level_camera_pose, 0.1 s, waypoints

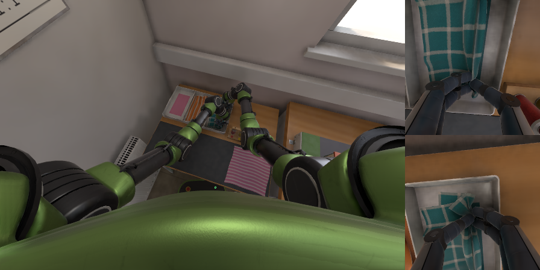R 181 842 613, 5 99 15, 95 0 -31, 0, tips 0 -6 143, 12 8 145, -12 7 145. L 130 843 462, 2 100 6, 95 0 -31, 0, tips 0 5 142, 12 -8 145, -12 -7 145. Base. Head -3 66. Camera 877, 0 91 40, 100 0 0
R545711403505599515595500469000t500500500i500500500m500500500 L533711366502600506595500469000t500500500i500500500m500500500 B500500500 E500500

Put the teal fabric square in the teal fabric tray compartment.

Rt500507497i500494498m500495498 L533711366501600506595501469000t500494498i500506498m500505498 E497495
